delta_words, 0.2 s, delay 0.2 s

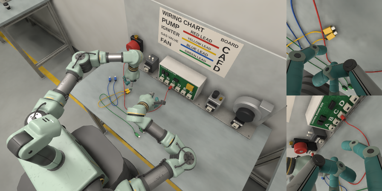R 30 821 503, 35 55 76, -27 83 -49, 35, tips 0 28 102, 21 12 147, -21 12 147. L -111 940 656, -18 98 -11, 84 21 50, 36, tips 0 -28 103, 21 -12 147, -22 -13 146. Base. Camera 1896, -3 85 52, 100 3 0

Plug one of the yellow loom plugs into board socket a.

R left 1 close 1t500500499i500500501m501500500 L left 4 down 17 near 2 ccw 1t500500500i500500500m500501500 B500500500
